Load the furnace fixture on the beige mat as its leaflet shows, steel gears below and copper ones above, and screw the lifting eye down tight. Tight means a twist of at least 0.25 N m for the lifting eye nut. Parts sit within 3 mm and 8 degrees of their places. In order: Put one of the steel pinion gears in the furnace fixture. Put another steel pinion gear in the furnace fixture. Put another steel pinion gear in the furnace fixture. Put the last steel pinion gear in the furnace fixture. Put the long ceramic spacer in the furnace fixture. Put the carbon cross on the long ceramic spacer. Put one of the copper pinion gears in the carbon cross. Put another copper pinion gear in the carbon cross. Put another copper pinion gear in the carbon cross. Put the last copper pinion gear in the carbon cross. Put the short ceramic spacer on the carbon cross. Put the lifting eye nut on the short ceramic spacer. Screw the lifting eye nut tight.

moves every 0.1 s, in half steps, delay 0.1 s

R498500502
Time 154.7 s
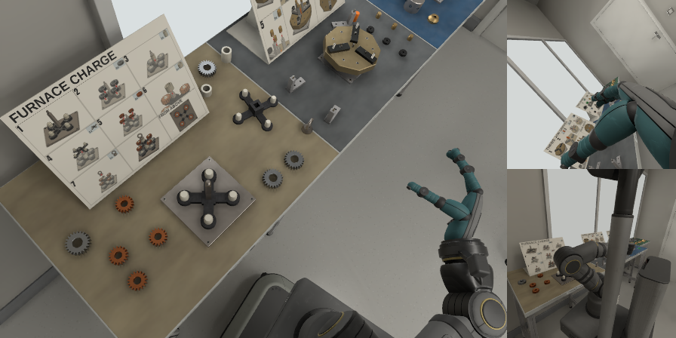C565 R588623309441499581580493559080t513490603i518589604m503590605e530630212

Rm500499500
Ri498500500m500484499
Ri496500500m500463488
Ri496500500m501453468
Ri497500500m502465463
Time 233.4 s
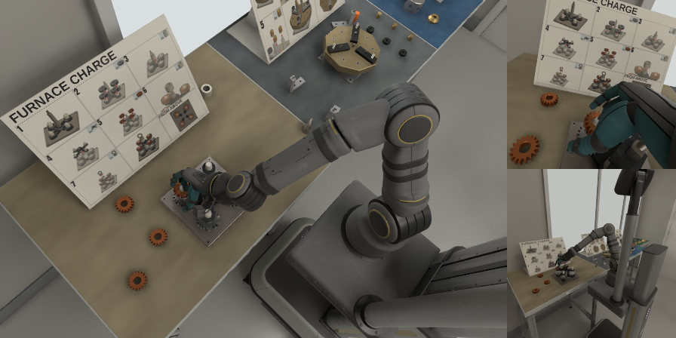C565 R477699316455585475451500587038t513504605i513574606m506537562e576620333

R472520368493504511500
R468530369493504513500
R464542373493504513500
R457554380493504513500
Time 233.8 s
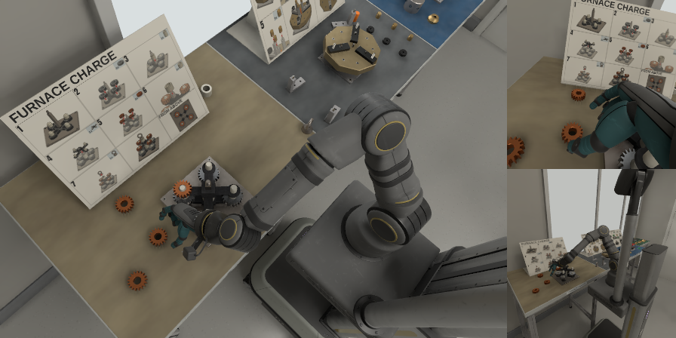C565 R473701298450582473453500588038t513504605i513574606m506537562e566624331

R455562396495504511500
R453564419495502509500
R462554448497502506500
R477534472
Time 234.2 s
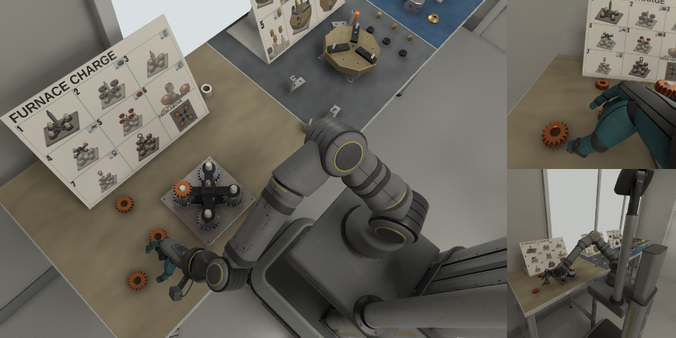C565 R466711282445579472454500589038t513504605i513574606m506537562e551634325

hold
hold
hold
hold
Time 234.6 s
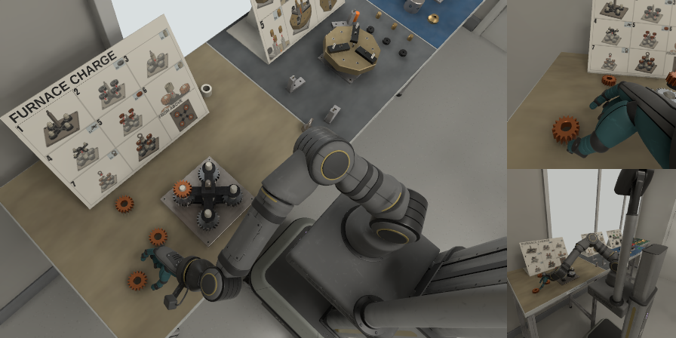C565 R464714279444578472455500589038t513504605i513574606m506537562e547639322

R485518494i500498500
R470536487500498502500
R460552482t500507500i500492500m500500499
R460554482t500503500i500499500m499500500
R473540489t500505500i500495500
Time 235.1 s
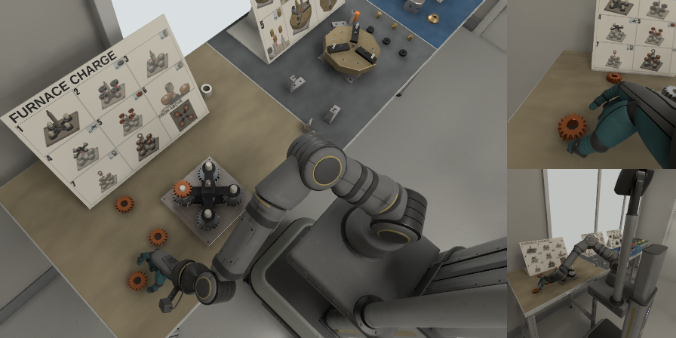C565 R460718278444578471454500589035t513506605i513571606m506537562e543643320

Rt500499500i500503500m500500501
hold
hold
hold
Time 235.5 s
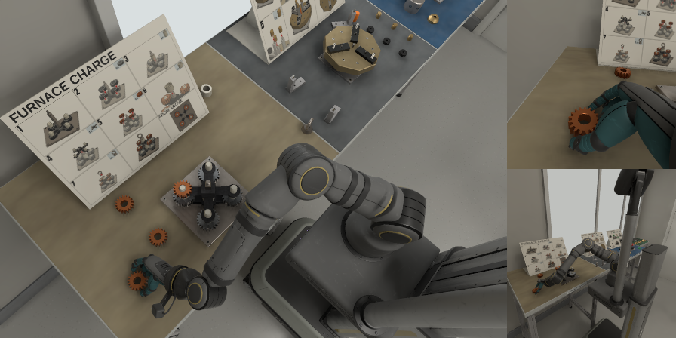C565 R457723276444577471454500589033t513508605i513571606m505537563e540648318

hold
R500498502t500503500i500496500
hold
Ri500496500
Rt500503500i500495500
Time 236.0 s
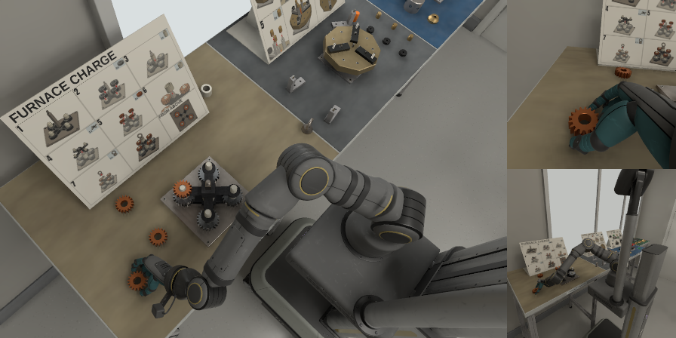C565 R456723276444577471454500589028t513511605i513566606m505537563e540648318

Rt500503500i500495500
Rt500503500i500499500
Rt500503499i500497499
Rt500510498i501489498m500500498
Rt501517497i502482496m500500497
Rt501519497i502481496
R507482507500502500500t502520496i502480496m500500497e505494510
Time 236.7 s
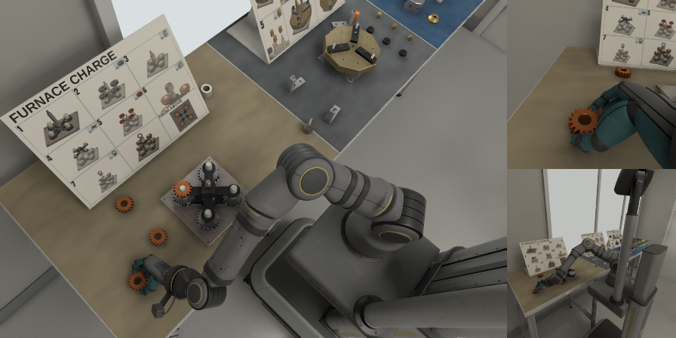C565 R456723276444577471454500589025t513512604i513564605m505537560e540648318

R516456516500504500500
R534432533500512500500m500500497
R554418548500520500500
R571414565500530500500
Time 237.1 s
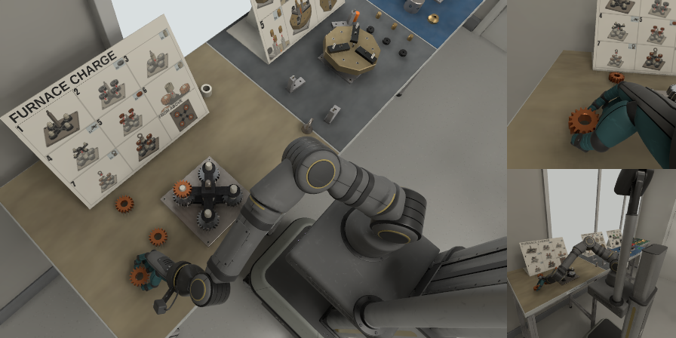C565 R459717279443577473457500590025t513513604i513564605m505537557e543645320

R582418574500536500500m500500498
R589424581500542498500
R591428583500544498500e574434514
R594432584500548498500m500500498
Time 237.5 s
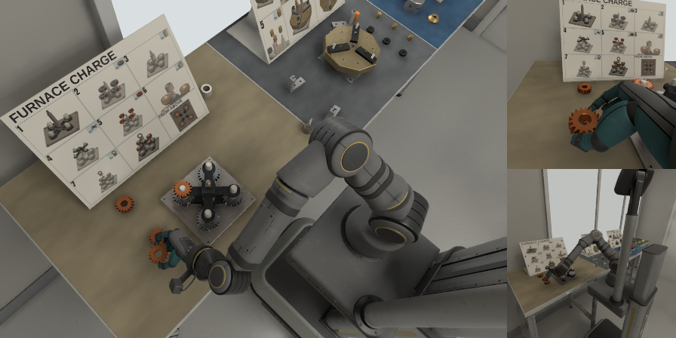C565 R473703292438577486478500598025t513513604i513564605m505537555e556630324

R594436586500548500500
R596440588502550498500
R598444590502550498500m500501499
R598450590500548498500e598448477
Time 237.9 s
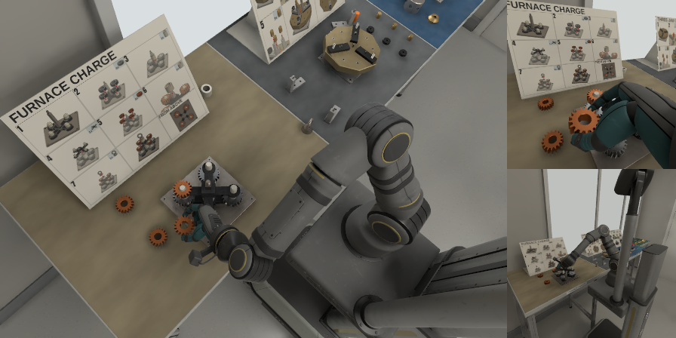C565 R485694304437577500500500600025t513513604i513564605m505537553e566622325

R601456592500548500500e605452464
R601474592500546500500
R599500592500544498500
R585530579502538498500
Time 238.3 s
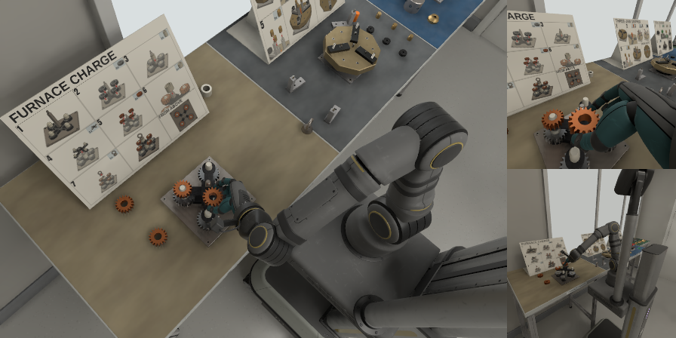C565 R501688319438577515525501597025t513513604i513564605m505538553e582614320

R563554560500530498500
R538556536
R520538518500510498500
hold
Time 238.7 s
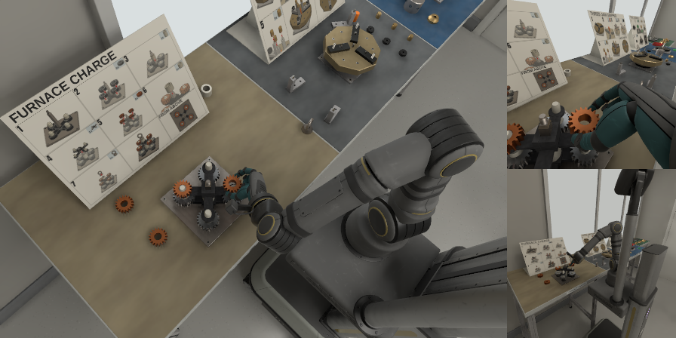C565 R510695328442578524539500592025t513513604i513564605m505538553e586613317

R502506504
R500502502500502500500
hold
hold
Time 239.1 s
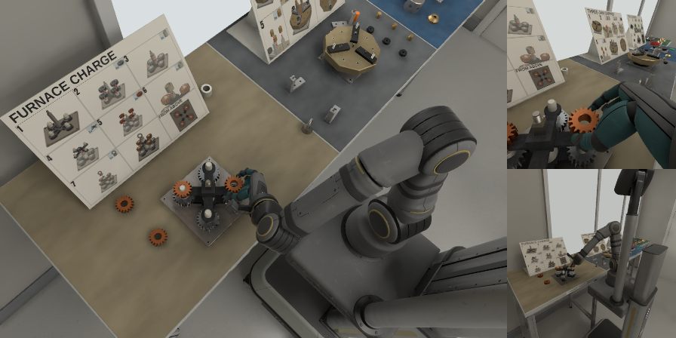C565 R511697329443578525540500592025t513513604i513564605m505538553e584613318

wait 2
R502506502
R502514504
R502522504
R502524504
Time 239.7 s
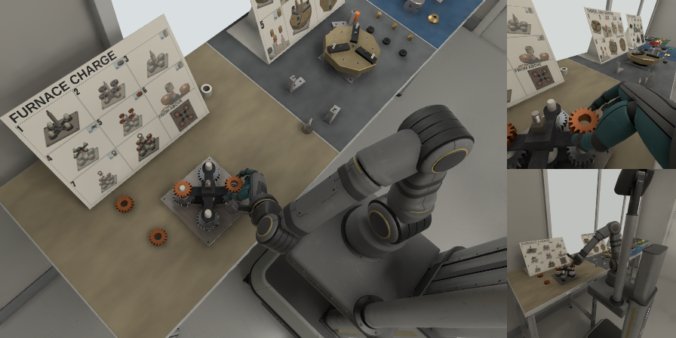C565 R511698329443578526541500591025t513513604i513564605m505538553e583614319

R500528502
R500528502
R502528502
R502526500
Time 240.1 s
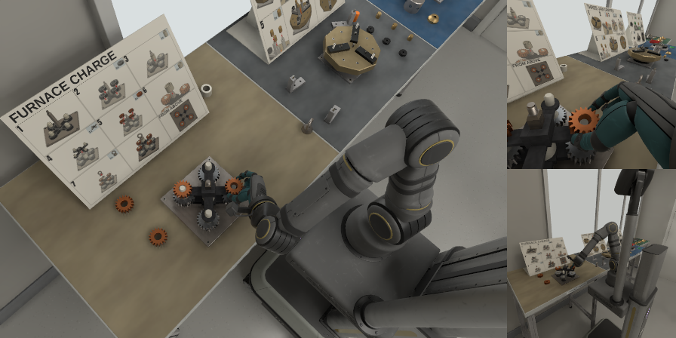C565 R511703329443578526541500591025t513513604i513564605m505538553e578616323

hold
hold
R500504502
hold
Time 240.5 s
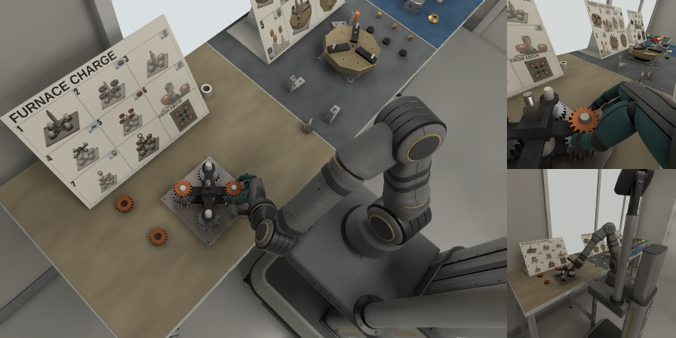C565 R511705329442578526541500591025t514513604i513564605m505538553e576617325

hold
hold
R500498502
hold
hold
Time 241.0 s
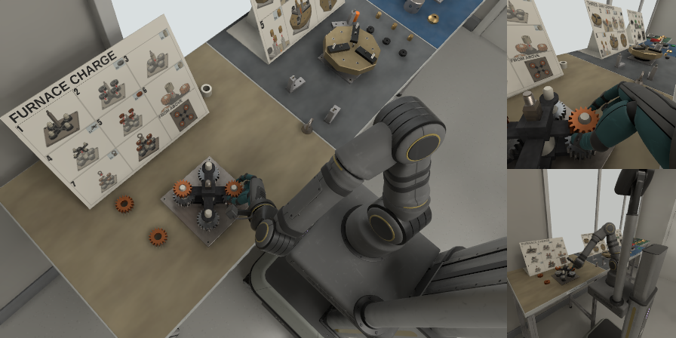C565 R511705329442578526541500591025t514513604i513564605m505538553e576617325

R500500502
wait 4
Rt500518497i501481496
Rt500509499i501491499
Rt501500500i501500500
R500502504t500499500i500501500
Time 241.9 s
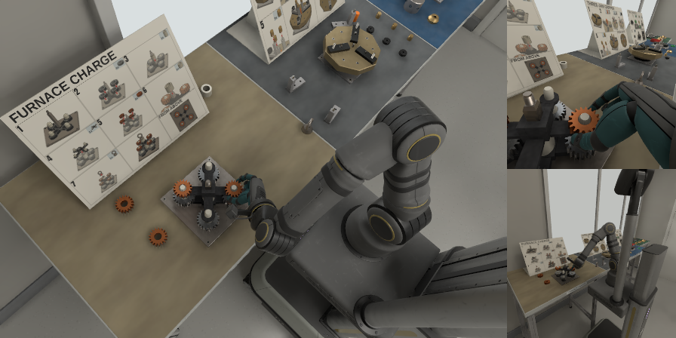C565 R511705329443578526541500591026t514512604i513565605m505538553e576617325

Rt500499500i500502500
Rt500498500i500502500
R500500502t500497500i500503500
Rt500492500i500507500m500499504
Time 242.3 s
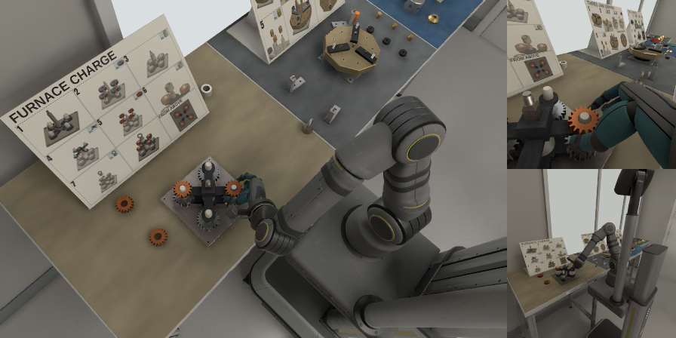C565 R511706329443578526541500591029t514510605i513567605m505538553e576617325

Rt499495500m500499506
Rm500499506
Rm500500505
Ri499501500m500500504
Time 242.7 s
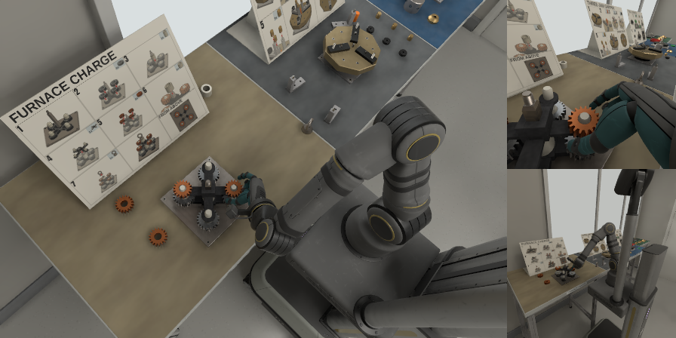C565 R511706329443578526541500591038t513504605i513573606m505537558e576617325

hold
R500498502
R500494502
R498476496
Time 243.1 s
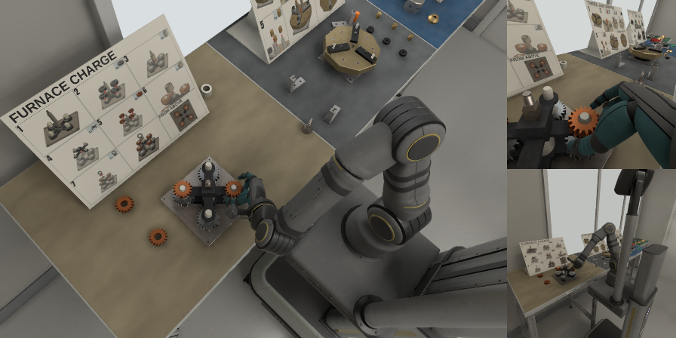C565 R511705329443578526541500591038t513504605i512574605m505536562e576617325

R496450484
R489438459500492500500
R480442428500482500500
R465458403500472500500
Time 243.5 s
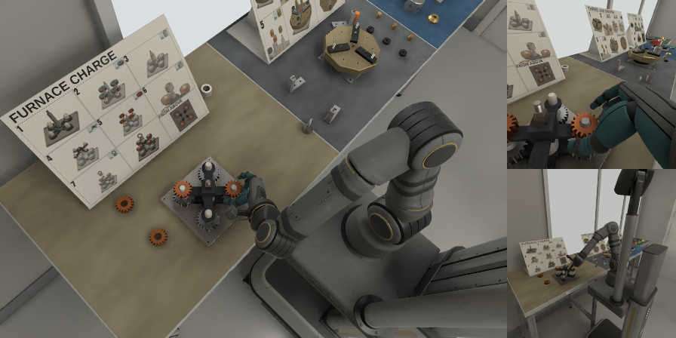C565 R510699325442578525539500592038t513504605i512574605m505537562e580615321

R450476393500466500500
R427488405498462500500
R404494428498458500500
R387508456498458500500
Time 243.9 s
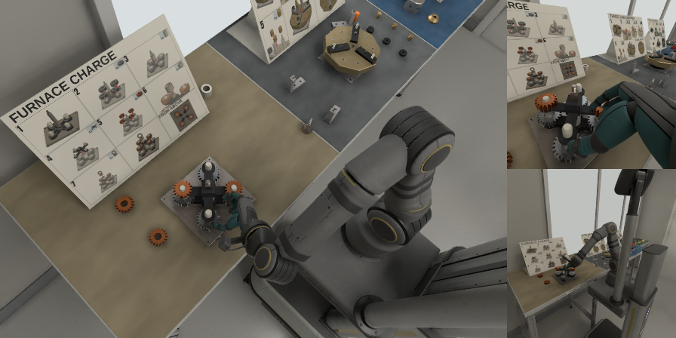C565 R502694309439578514522500598038t513504605i512574605m505537562e577616319

R379528479500456500500
R385554494500458502500
R398580501500458502500e424562536
R420592501500464502500e429564532
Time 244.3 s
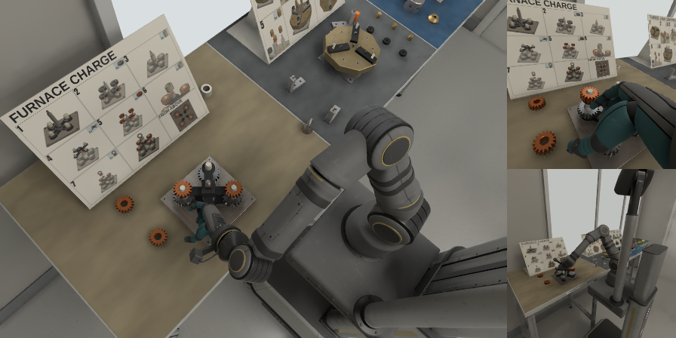C565 R483699304438578500500500600038t513504605i512574605m505536562e565622323

R440592501500472500500
R462572500
R480544502498490502500
hold
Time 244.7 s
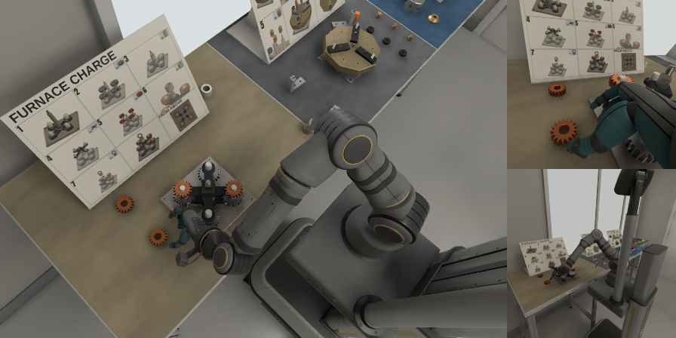C565 R474712303438578491485500599038t513504605i512574605m505536562e555632327

hold
hold
R500500502500500500500
hold
R490510499t500501500
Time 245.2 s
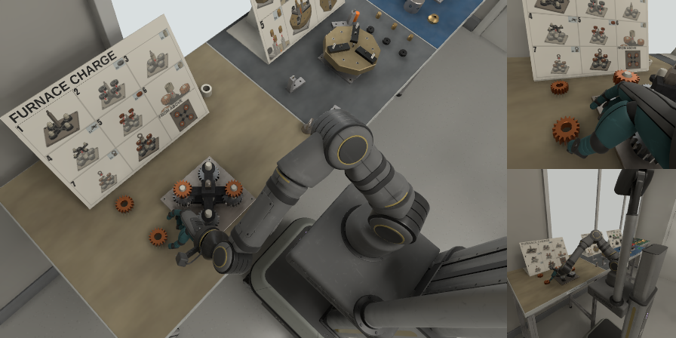C565 R473714303438578490484500599038t513504605i512574605m505536562e554633328

R475530497t500506500i501494500m500500499
R463546496t500502500i501498500m500500501
R455554495502500500500t500505500i500496500m499500500
R463546496t500499500i500501500m500500501
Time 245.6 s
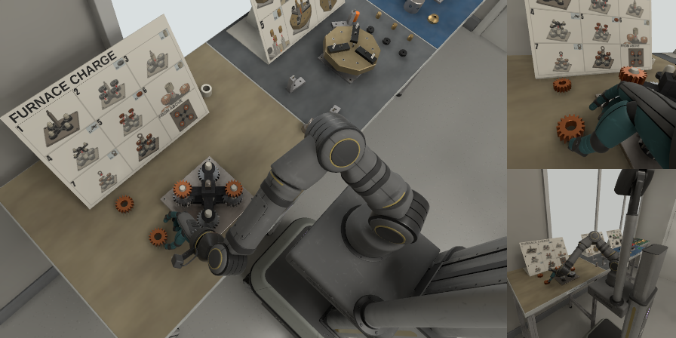C565 R470717303438578490484500599033t513507605i513571606m505536562e550636327

Rt500499500
Ri500501500
R498504502
hold
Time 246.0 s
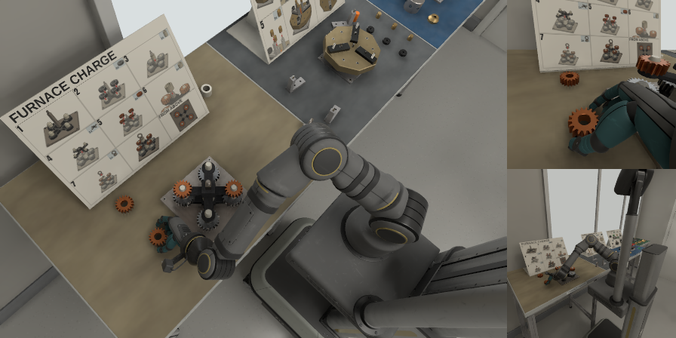C565 R466723302438578491484499599034t513507605i513572606m505536563e546642326

hold
hold
Rt500505500i500496500
hold
Rt500505500i500496500
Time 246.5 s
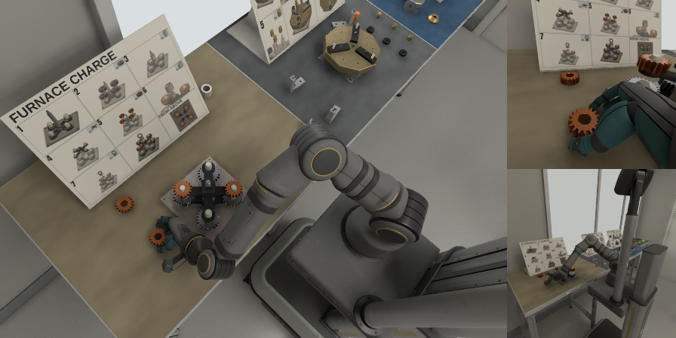C565 R466723302438578490484499599033t513508605i513571606m505536563e546642326

Rt500504500i500495500
Rt500504500i500495500
Rt500499500i500499500
Rt500507499i500493499m500500499
Rt500515498i501486498m500500497
Rt501520496i502481496
Rm500500497
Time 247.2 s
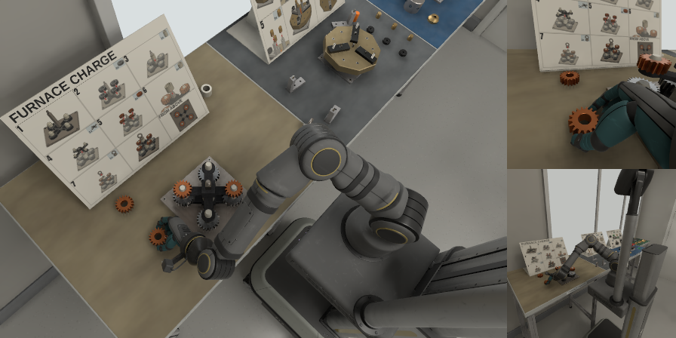C565 R466723302438578490484499599025t513513604i513565605m505537561e546642326

R506478503500502500500t501520496i502480495m500500497
R515446506498506500500
R533416510498516500500t502520496m500500497
R556396516498528500500e554436500
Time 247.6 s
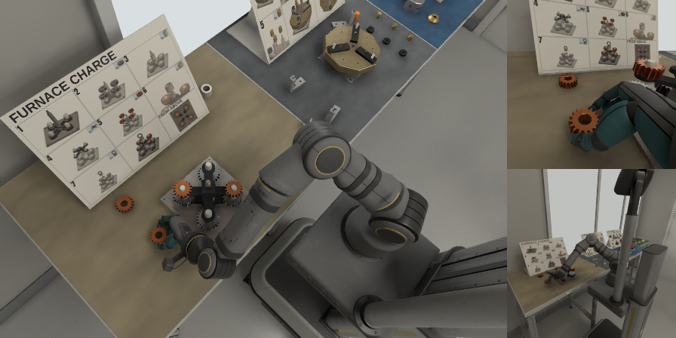C565 R467719303438578491486500599024t512513604i512564605m505537558e547640326

R577392522500538500500e562434495
R591394526500544500500m500500498e565434491
R602404529500548500500
R610414534500548500500
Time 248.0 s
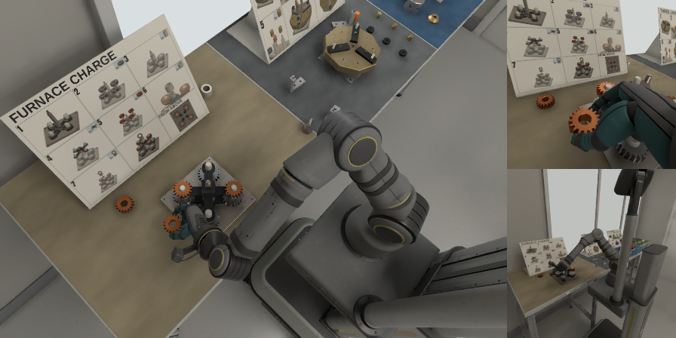C565 R480701307437578505508501600024t513513605i512564605m505537555e559627325

R604444531500542500500m500501498
R587484527500534500500
R560510520500524498500
R534514512
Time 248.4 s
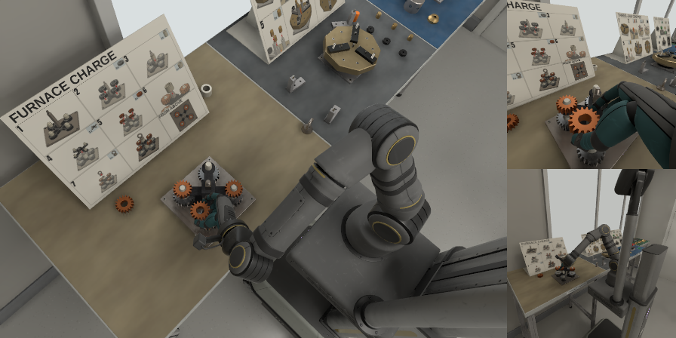C565 R493695311438577516526501597025t513513605i512564605m505538553e567621323

R517508508
hold
hold
hold
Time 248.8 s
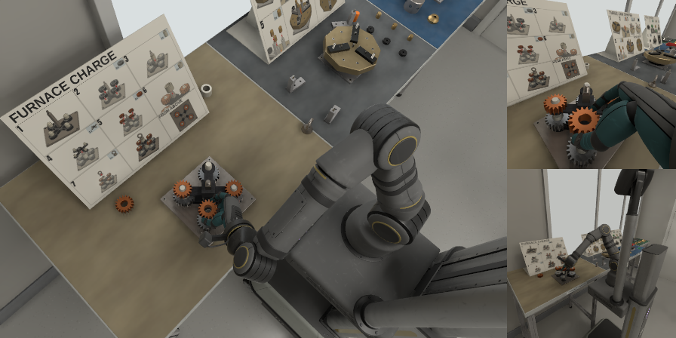C565 R496697312440578519530501595025t513513605i512564605m505538553e567621323

R500500502
R500506502
R500514504
R500522504
R500526502
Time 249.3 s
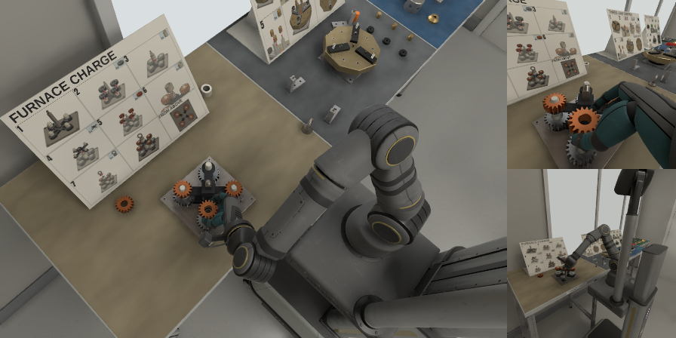C565 R496698313440578519530501595025t513513605i512564605m505538553e567621323

R500528502t500520496
R502528502
R502528502
R502524502
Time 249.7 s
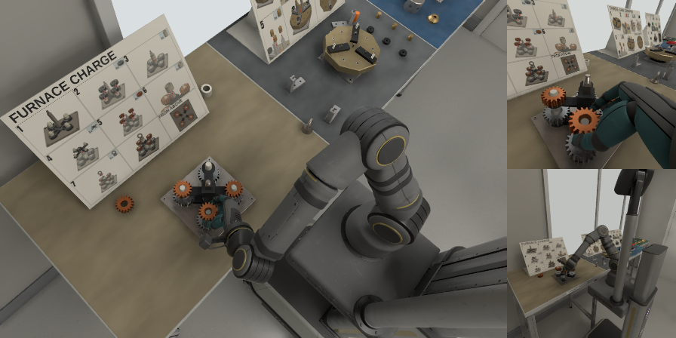C565 R496703313440578519530501595025t512513604i512564605m505538553e564623324

R500516502
hold
hold
hold
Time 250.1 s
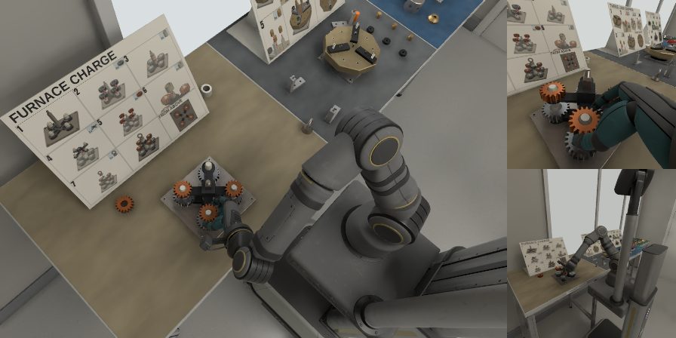C565 R496705313440578519530500595025t512513604i512564605m505538553e562625324

R500498502
hold
hold
R500500502
R500498502
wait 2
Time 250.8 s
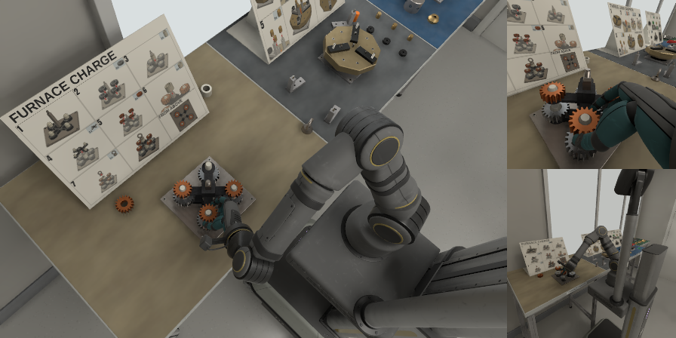C565 R496705313440578519530501595025t512513604i512564605m505538553e562624324

Rt503520496
Rt502519496i502481496
R500502502t501509499i501491499
R500504502t499500500i500501500
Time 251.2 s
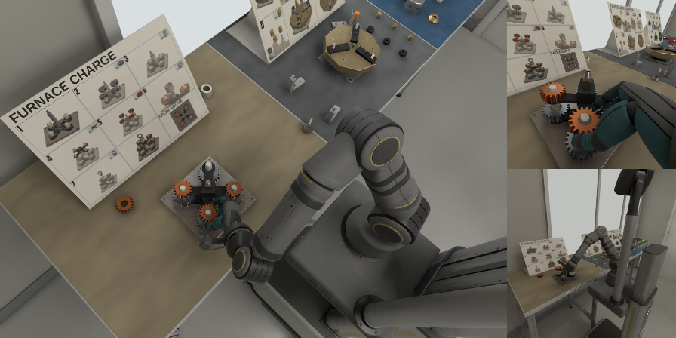C565 R496705313440578519530501595025t512513604i512564605m505538553e562624324

Rt499499500
Rt500499500i500501500
Rt500498500i500502500
Rt500497500i500503500
Rt500492500i500509500m500499504
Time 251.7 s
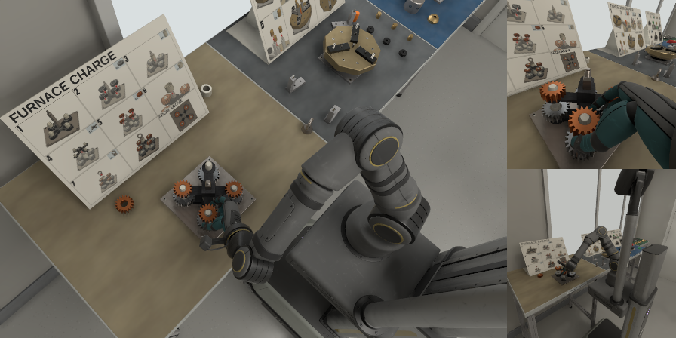C565 R496705313440578519530500595030t512510605i513566605m505538553e562625324

Rt501494500i500511500m500500505
Ri500511500m500500505
Ri500502500m500500505
Ri500498500m500500504
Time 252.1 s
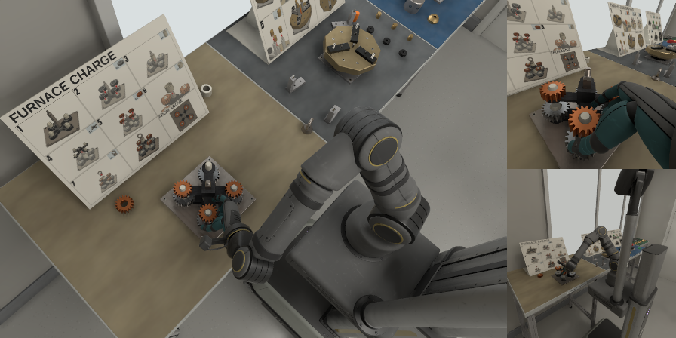C565 R496706313440578519530501595040t513504605i513577605m505537558e562625324

Rt500501500i500497500m500499503
Rt500501500m500500502
R500496502
R492478499
R479454494
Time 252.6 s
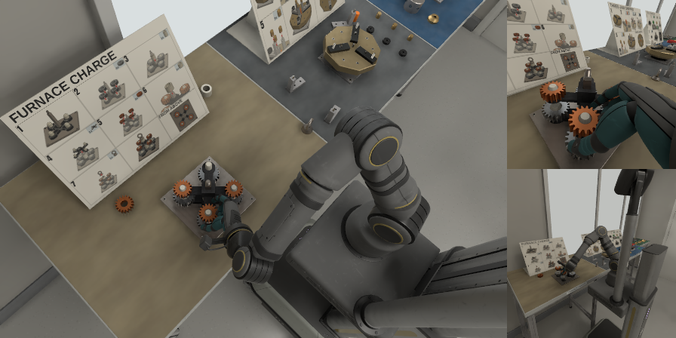C565 R496705313440578519530501595038t513504605i513575605m505537562e562624324

R450450485500492500500
R417468475500482502500
R389496476500472502500
R376522485500466502500
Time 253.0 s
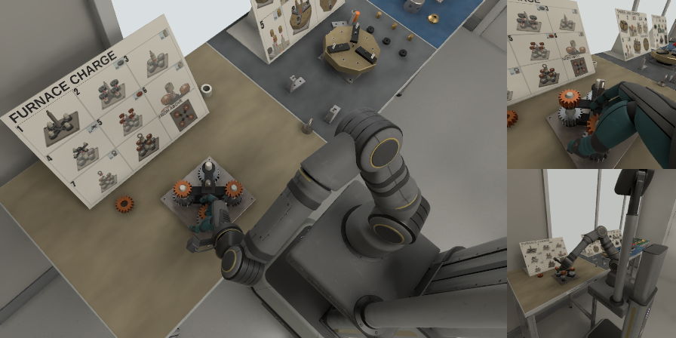C565 R488699310439578515526501597038t513504605i513575605m505537562e562625323

R375536512502460502500
R380540539502458504500
R387544567500456504500
R397544586500458504500e484544552
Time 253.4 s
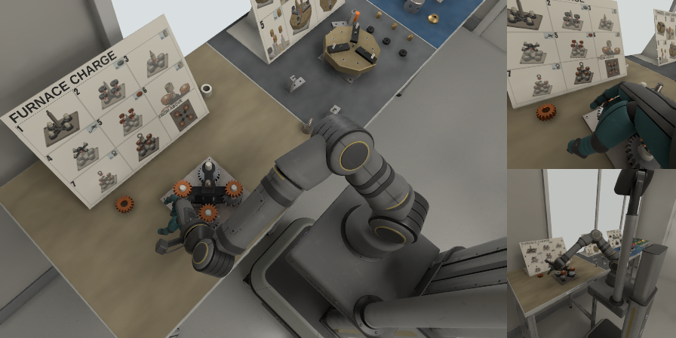C565 R468704311437577504506500600038t513504605i513574605m505537562e553632325

R409548586500464502500
R421550571500472502500
R443542548500482502500
R467526528
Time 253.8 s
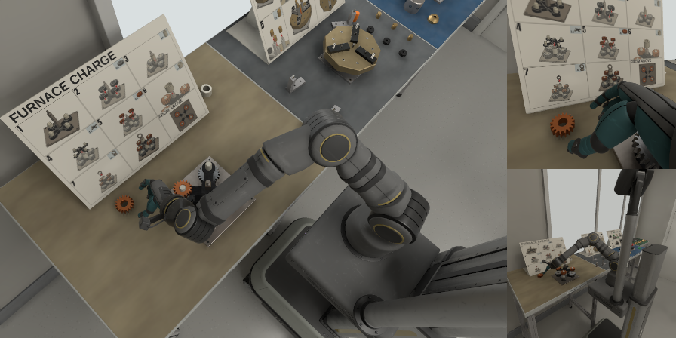C565 R453712322437577492488500599038t513504605i513574605m505537562e550639331

R485512514
hold
hold
hold
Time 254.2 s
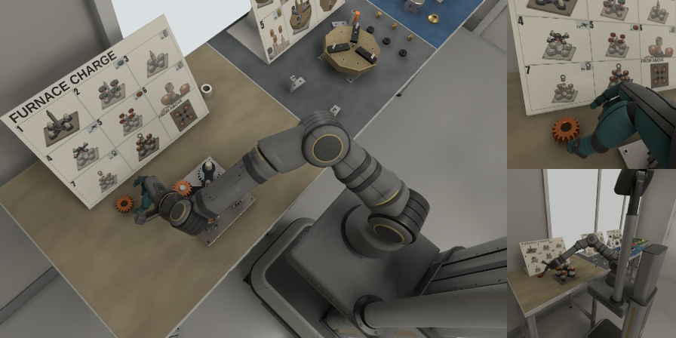C565 R450714324436577490485500599038t513504605i513574605m505537562e548643333

R498502500t500499500i500499500
R486518498500498500500t500499500i500498500
R469534495t500505500i500493500m500500499
R459548494t500501500i500498500m500499500
R457552495t500504500i500496500
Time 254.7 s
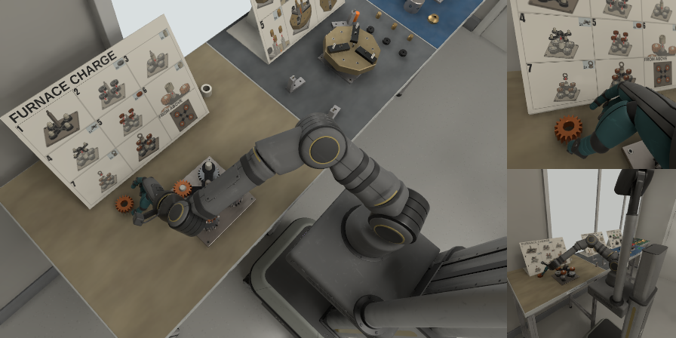C565 R448716323437577490484500599037t513505605i513572605m505537562e546645332

R469538495t500501500i500502500m500500501
hold
R494508501
hold
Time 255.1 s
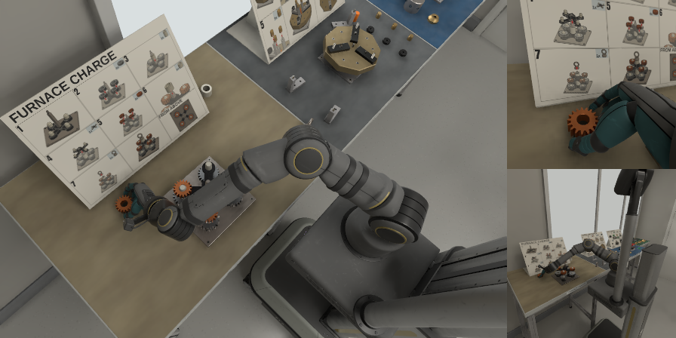C565 R442723322437577490484500599034t513508605i513571605m505537563e542652330

hold
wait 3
R500496500
hold
hold
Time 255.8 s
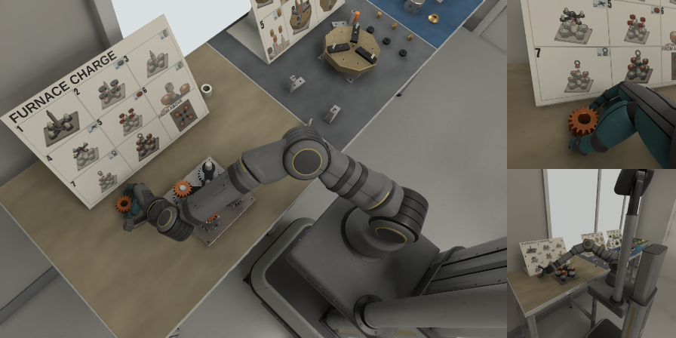C565 R442723322437577490484500599034t513508605i513572605m505537563e542652330

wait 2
Rt500504500i500495500
hold
Rt500504500i500495500
Rt500504500i500495500
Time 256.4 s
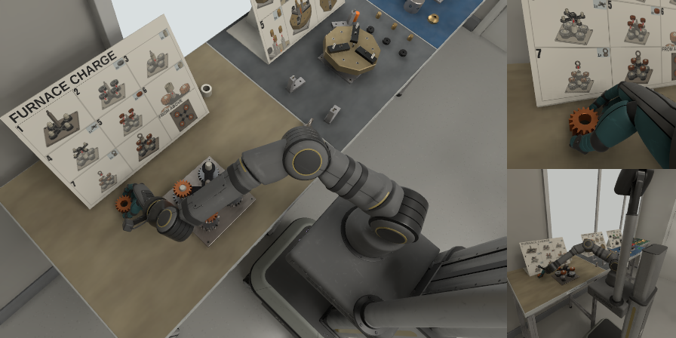C565 R442723322437577490484500599028t513511605i513568605m505537563e542652330

Rt500504500i501500500
Rt500499500i500499500
Rt500507499i500492499m500500499
Rt501514498i501484498m500500497
Rt501519496i502480496
Ri502482496m500500497
R504480504498498500500t501521496i502480496m500500497
